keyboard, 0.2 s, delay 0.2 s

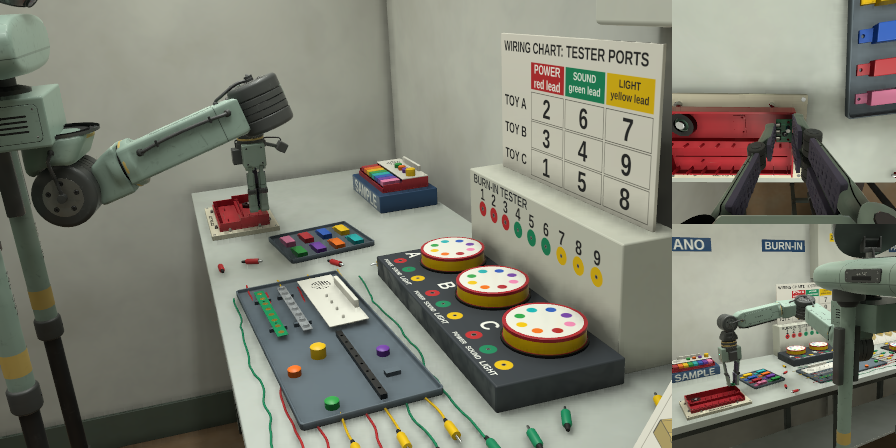R -226 456 1598, -1 100 -1, 25 -1 -97, 19. Base. Camera 522, -3 31 95, 100 9 0

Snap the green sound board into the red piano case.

> a6 f2 w15 x9
